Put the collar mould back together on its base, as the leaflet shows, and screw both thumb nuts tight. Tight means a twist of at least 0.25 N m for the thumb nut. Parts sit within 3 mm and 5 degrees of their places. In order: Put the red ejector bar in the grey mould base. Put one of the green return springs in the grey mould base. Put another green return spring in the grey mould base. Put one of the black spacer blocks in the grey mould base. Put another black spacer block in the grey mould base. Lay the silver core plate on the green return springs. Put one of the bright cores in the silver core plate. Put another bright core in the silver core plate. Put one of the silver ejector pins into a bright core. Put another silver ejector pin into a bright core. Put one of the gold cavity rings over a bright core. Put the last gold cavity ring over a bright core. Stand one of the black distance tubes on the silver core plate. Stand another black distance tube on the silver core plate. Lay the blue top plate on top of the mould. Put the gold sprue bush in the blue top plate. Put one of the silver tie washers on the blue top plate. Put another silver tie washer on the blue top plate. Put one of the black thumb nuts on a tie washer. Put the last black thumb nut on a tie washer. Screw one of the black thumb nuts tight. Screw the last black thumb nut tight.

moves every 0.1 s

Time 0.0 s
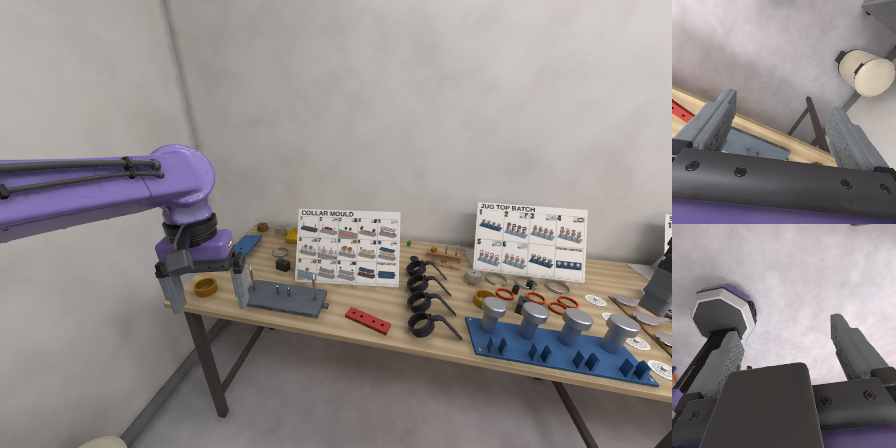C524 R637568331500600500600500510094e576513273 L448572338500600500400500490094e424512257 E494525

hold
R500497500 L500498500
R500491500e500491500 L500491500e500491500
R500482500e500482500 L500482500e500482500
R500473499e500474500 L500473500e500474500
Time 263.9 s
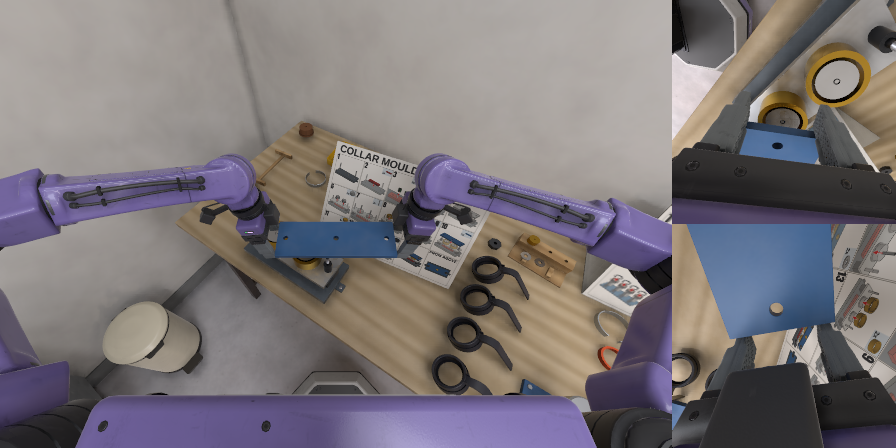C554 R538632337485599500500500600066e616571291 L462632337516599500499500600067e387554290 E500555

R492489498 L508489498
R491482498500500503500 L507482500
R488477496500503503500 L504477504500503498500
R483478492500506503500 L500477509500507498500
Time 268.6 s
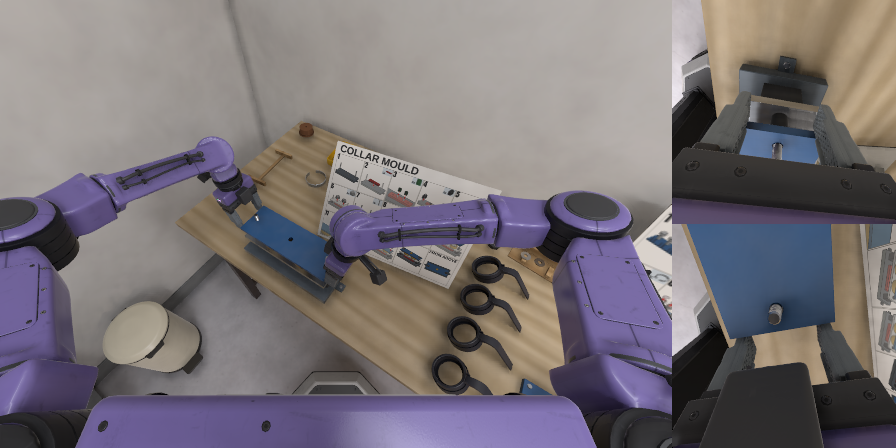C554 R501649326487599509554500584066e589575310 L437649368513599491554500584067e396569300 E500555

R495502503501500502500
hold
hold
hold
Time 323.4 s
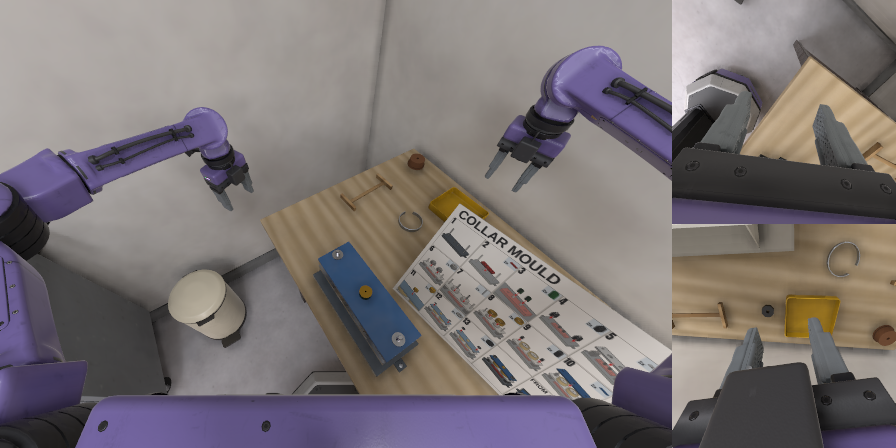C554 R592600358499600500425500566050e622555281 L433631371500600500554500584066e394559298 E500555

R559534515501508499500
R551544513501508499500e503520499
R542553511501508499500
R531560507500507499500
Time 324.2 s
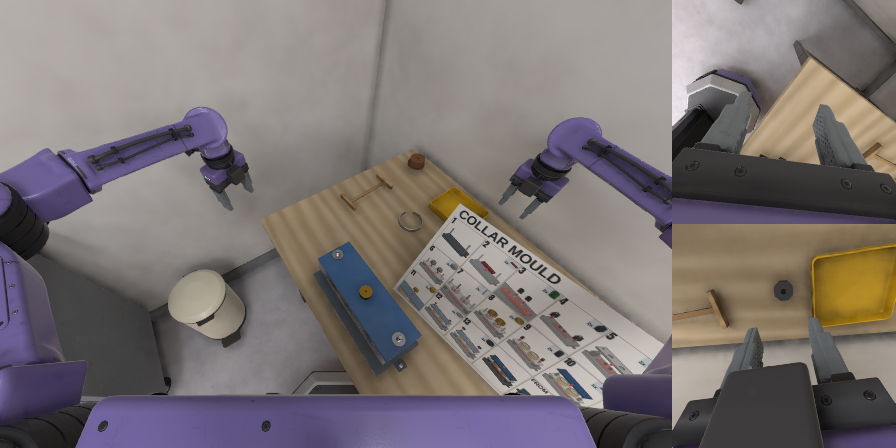C554 R618636365500600499439500579050e622567283 L433631371500600500554500584066e394559298 E500555

R499564500501507499500e494523507
R498555500501506499500e494521506
R498544500501504500500e494517506
R498529500501503500500
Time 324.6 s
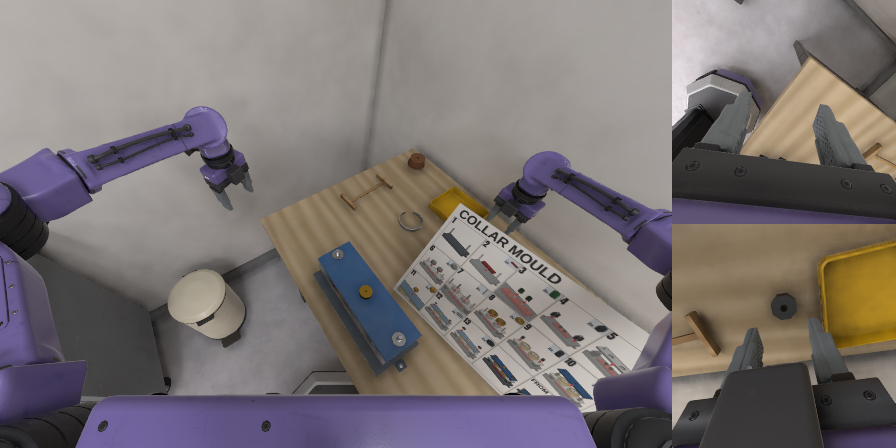C554 R618655365500600499445501583050e620573286 L433630371500600500554500584066e394559298 E500555

R498515500
R499506500
hold
hold
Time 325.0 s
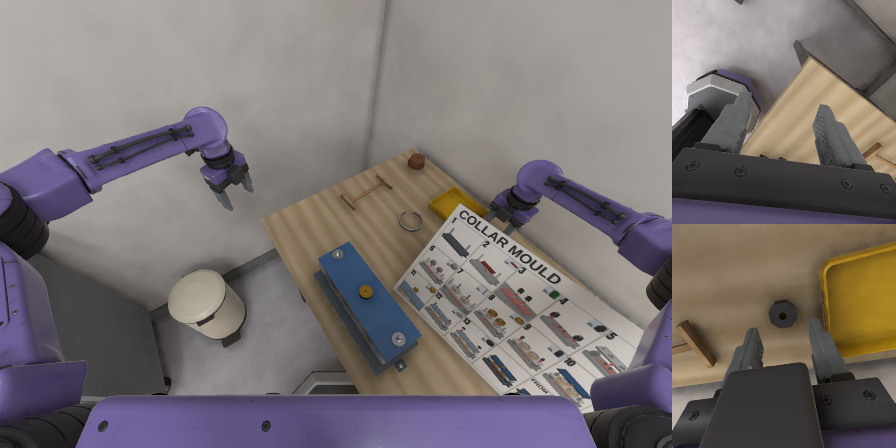C554 R618659365500600500446500584050e619574286 L433631371500600500554500584066e394559298 E500555

hold
R500511499
R500521499500501500500
R500531498
R500533499
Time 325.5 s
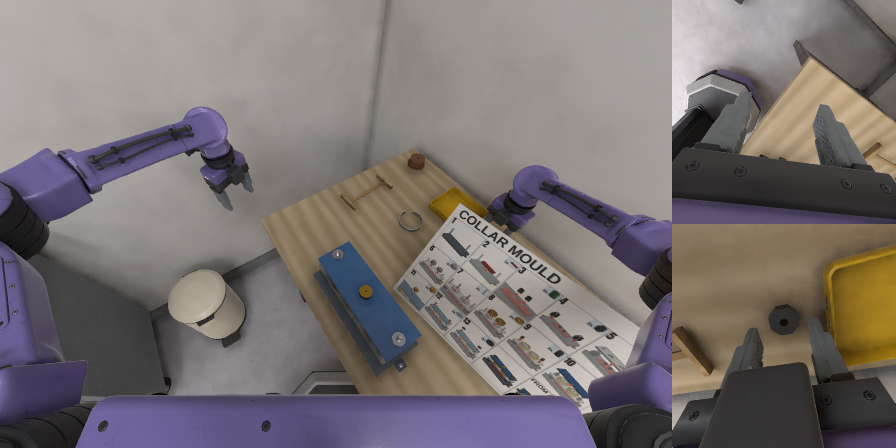C554 R618664365500600500447500585050e618576288 L433631371500600500554500584066e394559298 E500555

R500527500501501500500
R499520500
hold
hold
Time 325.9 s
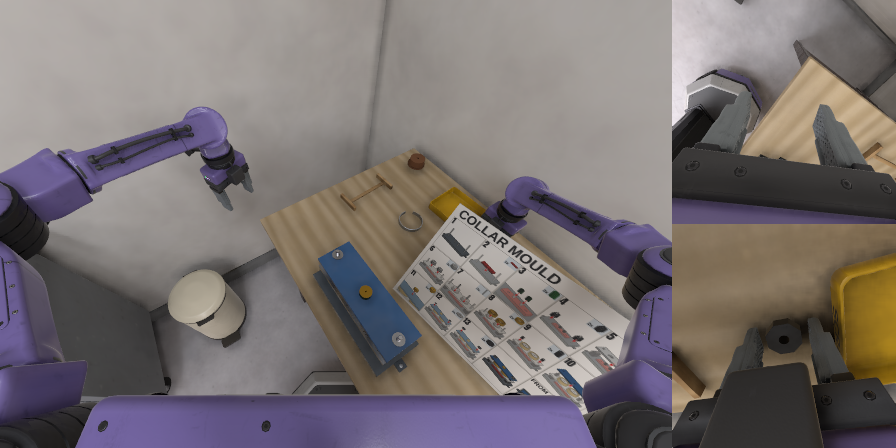C554 R618672365500600500447500585050e616580289 L433631371500600500554500584066e394559298 E500555

R500501500
hold
R500500500500500500460
R500500500500500500460
R500499500500500500460
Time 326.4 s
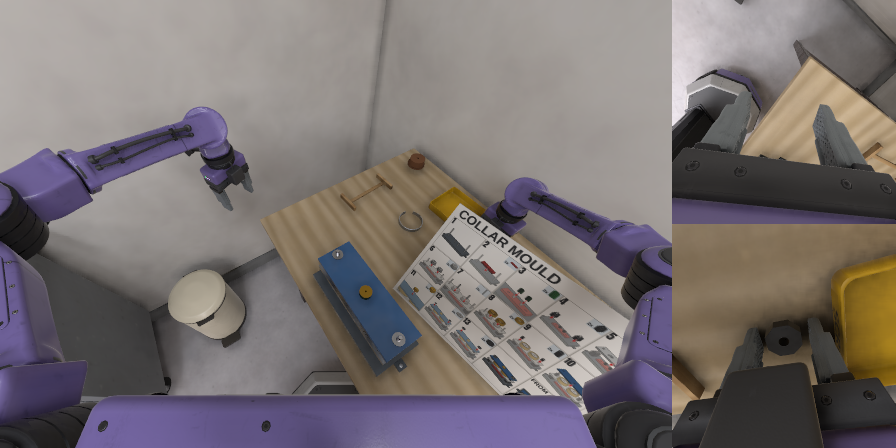C554 R618672365500600500447500585050e616580289 L433631371500600500554500584066e394559298 E500555

hold
hold
R500500499500500500466
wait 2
R500495500
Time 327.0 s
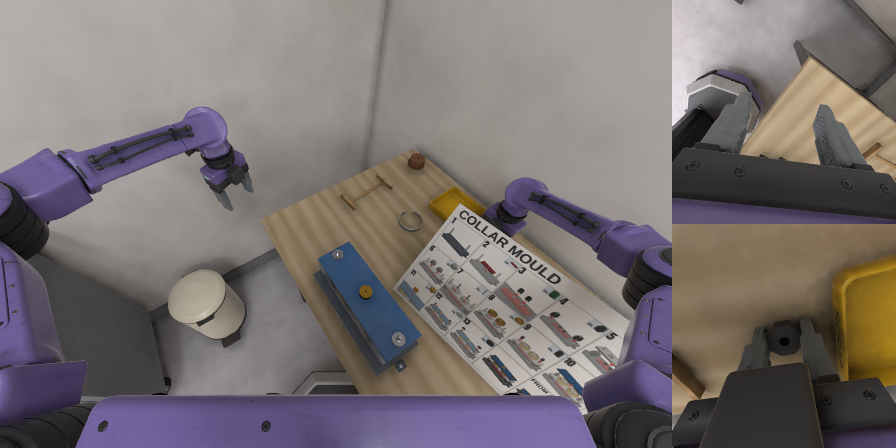C554 R618672364500600500447500585034e616580289 L433631371500600500554500584066e394559298 E500555

R500486500
R500473500
R500459500e511485490
R500447500e512481488
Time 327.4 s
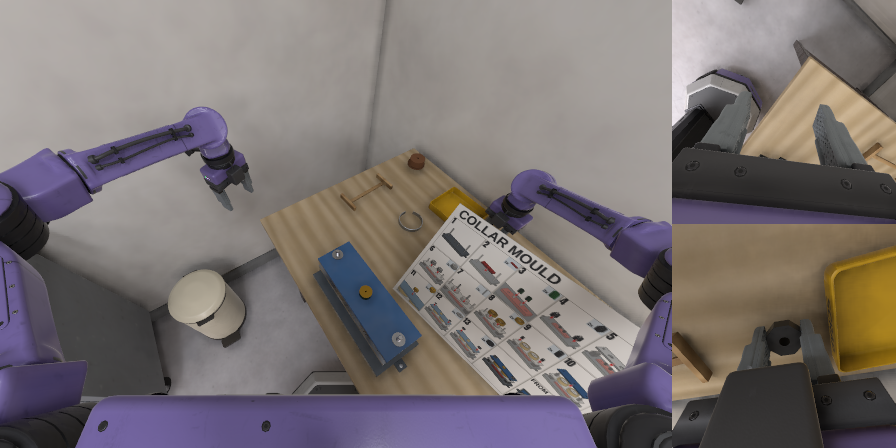C554 R618663364500600501447499585034e618576287 L433631371500600500554500584066e394559298 E500555

R500438500e512481488
R499433500
R498432499
R494431499
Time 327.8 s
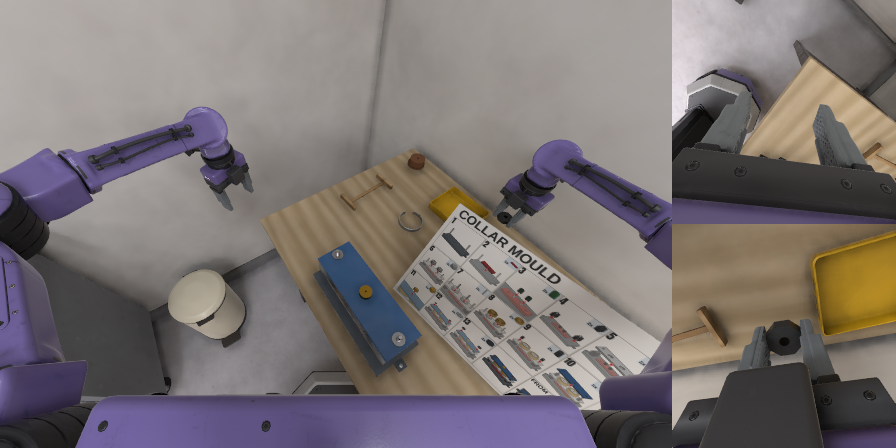C554 R618642365500600501448499585034e622569283 L433631371500600500554500584066e394559298 E500555

R489432497
R481435495
R474438493
R465443491e500483498
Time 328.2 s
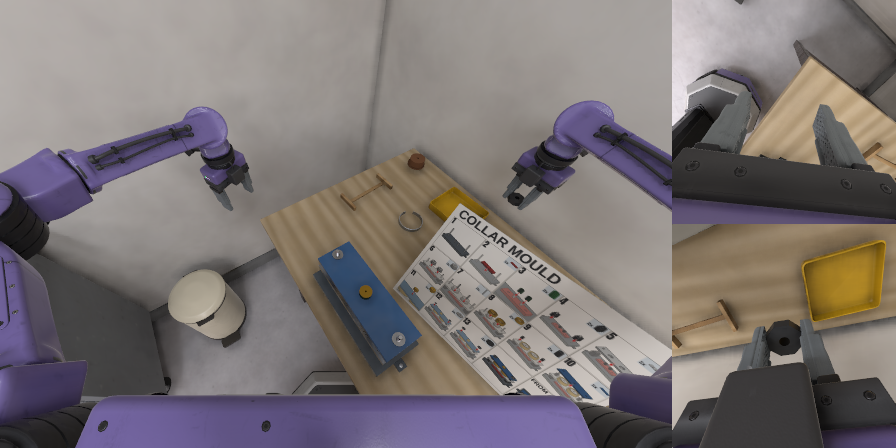C554 R613623363500600501448499585034e624562280 L433631371500600500554500584066e394559298 E500555

R457448490e499487499
R450455488e497487502
R444461487
R440468485
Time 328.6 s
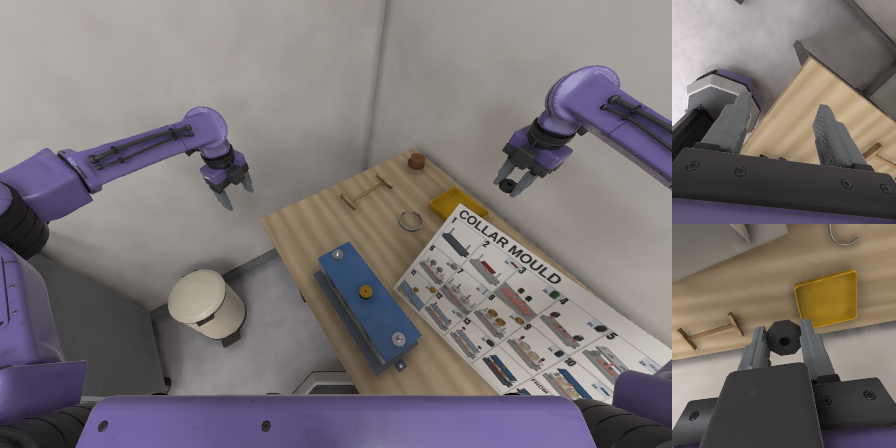C554 R596605359501600501447499585034e624557279 L433630371500600500554500584066e394559298 E500555

R437473485
R436479484
R435483484e487487515
R434487483
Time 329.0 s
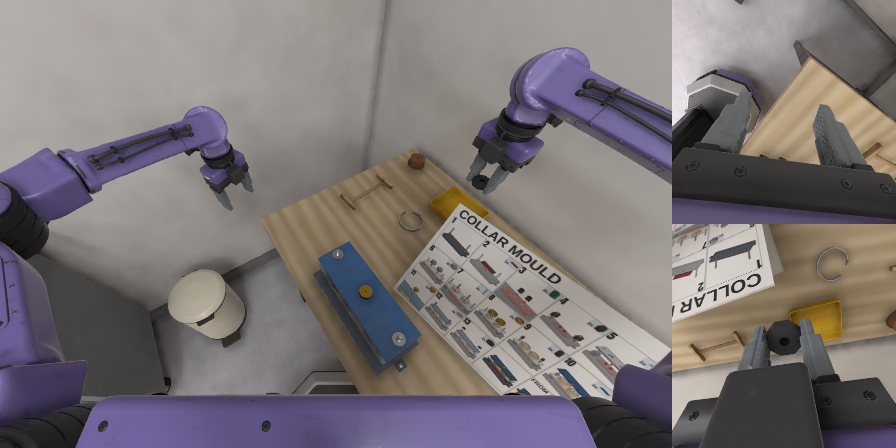C554 R578599354501600501448500585034e620551282 L433630371500600500554500584066e394559298 E500555

R433490483
R433493483
R433495483
R433498484e473486523
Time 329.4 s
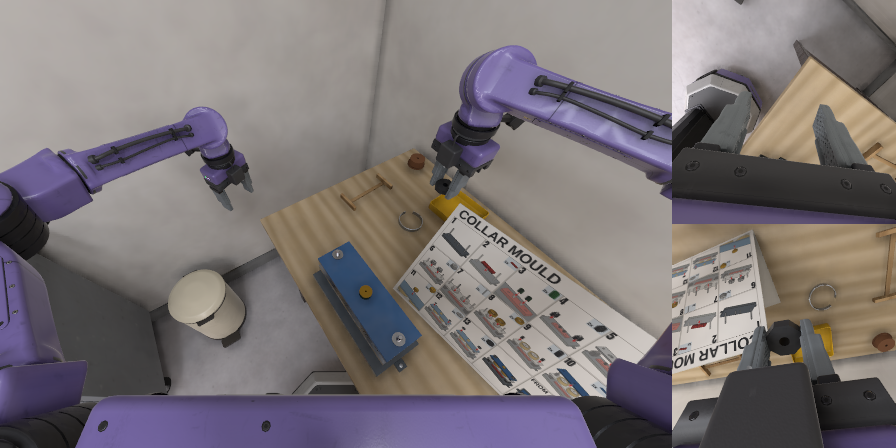C554 R553596348501600501448500585034e614547289 L433631371500600500554500584066e394559298 E500555

R433501484e471489524
R433505483e468491525
R434509483e465492525
R435515484e463495525
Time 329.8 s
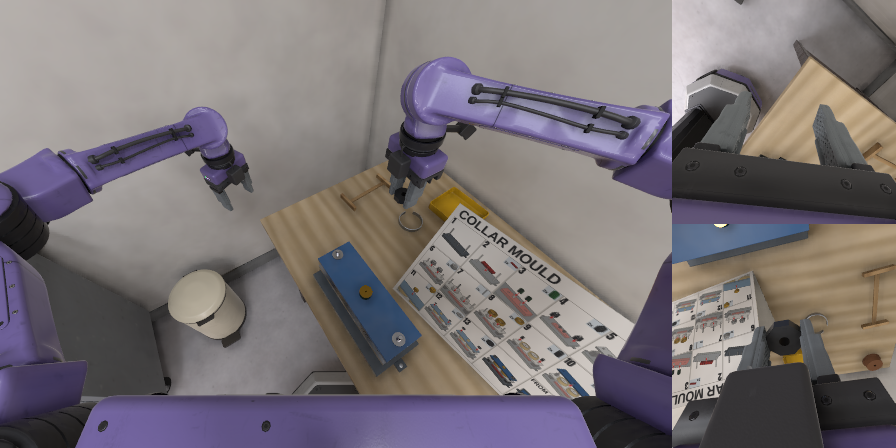C554 R531598343501600500448500585034e603543297 L433631371500600500554500584066e394559298 E500555

R437521484e461499525
R440529485e461504524
R445536487e462510523
R452545489e465517521
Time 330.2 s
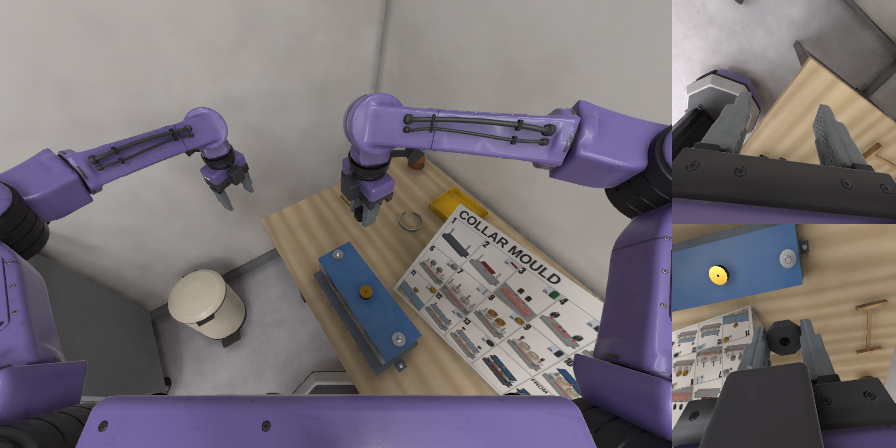C554 R514606338501600500447500585034e590543305 L433631371500600500554500584066e394559298 E500555

R461553491e469523519
R471558493e476527516
R481558495e482529513
R489552497e488528510
